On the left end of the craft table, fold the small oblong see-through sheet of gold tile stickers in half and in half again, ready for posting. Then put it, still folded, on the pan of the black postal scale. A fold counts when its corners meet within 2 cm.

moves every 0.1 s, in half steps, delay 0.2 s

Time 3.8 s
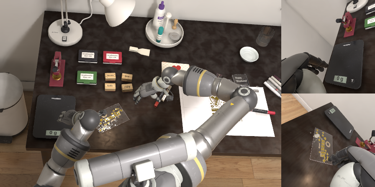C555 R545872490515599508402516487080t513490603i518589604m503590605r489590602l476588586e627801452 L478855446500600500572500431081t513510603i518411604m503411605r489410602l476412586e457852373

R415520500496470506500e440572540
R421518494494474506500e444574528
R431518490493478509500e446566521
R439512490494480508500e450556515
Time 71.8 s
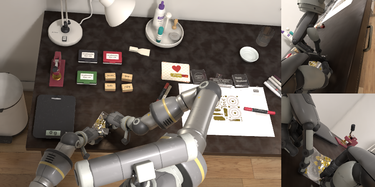C555 R513897470480597512418476552002t512533603i517548607m503549605r489548602l477548592e604815467 L498900451510599511434515426000t527434579i524408601m504466554r492468550l482468546e448856359

R497506499495498493500t502493501i500498499
Rt501497501r500497500l500498500
Rt501501501i500495499r500496500l500496500
hold
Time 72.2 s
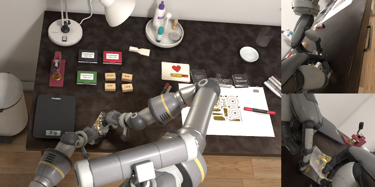C555 R512897470485598509415482550007t512531602i517551605m503550605r489549603l477551592e603813468 L498900451510599511434515426000t527434579i525408602m504466554r492468550l482468546e448855359

Li499506502
hold
Rt501501500i500499499m500499499
Rr500499500l500499500
Ri500499500
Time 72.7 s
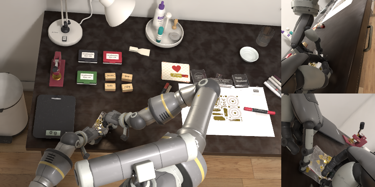C555 R512897470485598509415483550004t512532603i517548605m503550605r489546603l477547592e603813468 L498900451510599511434515426000t527434579i524408602m504466554r492468550l482468546e448855359

R499506503497502497500e500506500 Li499506501
R497506503489502487500t501498501i500501501m500501501r500502500l500502500e491500503
R495506504483500476500t501496502i500503501m500502501r500505500l500506500 L498504501
R492504503482500472500t500494502i500504501m500503501r500507500e469488513 L498498501i500507502
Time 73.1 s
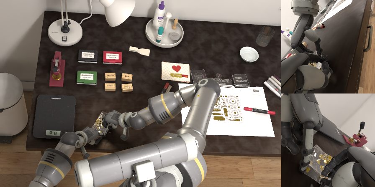C555 R512897470489599505415488552002t512533602i517548605m503549604r489545603l477547592e602813468 L498900451510599511434515426000t527434579i524408601m504466554r492468550l482468546e448855359

R494504502480500469500t500494502l500505500e465490515 L495492498i500507502
R497504503480500467500t500496501i500505501 L491486493i500507502
R497504503480500467500t500499500m500503501e454486514 L487482488i500503501
R497504503480500469500i501505501 L485482482i500496499
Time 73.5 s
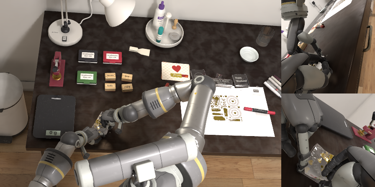C555 R512897470511599491415514551010t512527605i517549605m503550605r489552603l477553592e594810471 L497899450509599510434514426000t527434579i524414603m504466554r492468550l482468546e447855358

R496504501482500468500i501505501 L484484478i500494499
R496506501482498468500i501505501 L483488476i500495499
R496506501484498474500 L484492480i500497499
R500506500490500484500i500505501
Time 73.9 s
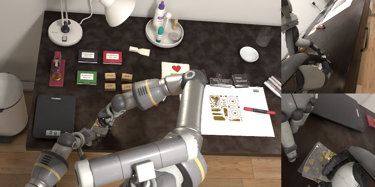C555 R511896470533592478421540547011t512527604i518550605m503551605r489552603l477554592e584807474 L493895445509599510434514426000t527434579i524409602m504466554r492468550l482468546e443853353

Ri500505501 L499500498
Ri500505502m500503502
Ri500505502
R502506499t500502500i500502501m500500501r500497500l500497500
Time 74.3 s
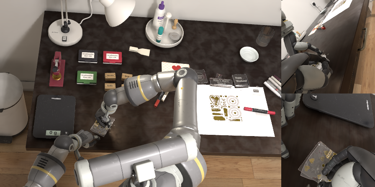C555 R511896470539589475424546546011t512527604i518551605m503551605r489552603l477554592e580807474 L493895444509599510434514426000t527434579i524408602m504466554r492468550l482468546e442853352

R500508500i500499500r500496500l500496500
R498510501500500500500t501503500r500494500l500494500
R500508500502500506500i500499500m500501500
R504506499507500513500t500502499m500501500r500496499l500497500
R508506497514500521500t500502499m500501501l500498500
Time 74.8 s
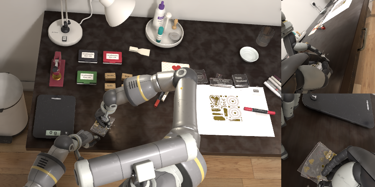C555 R510897471538589475424546546006t513529604i518548604m503548604r489547603l476549592e581807474 L493895444509599510434514426000t527434579i524408602m504466554r492468550l482468546e442853352

R508506497516500528500
R509506495517500530500
R509506495519500529500
R508506497520500531500
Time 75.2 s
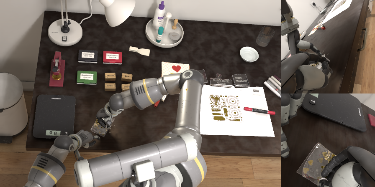C555 R511897471522596485417527549004t513531604i518546604m503548604r489544602l476546592e590809472 L493895444509599510434514426000t527434579i524408602m504466554r492468550l482468546e442853352

R508506497518500532500
R506506498516500528500
R505506496512500521500
R503506497506500511500
